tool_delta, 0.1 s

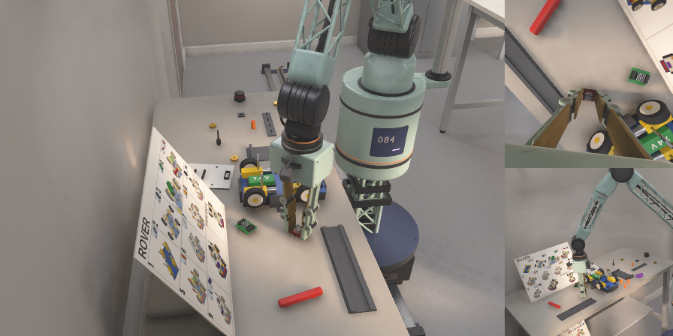R 93 769 830, 0 100 -1, -79 0 62, 33. Base. Camera 798, -2 58 81, 100 3 0

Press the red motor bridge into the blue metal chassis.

R500500500500500500485 B500500500
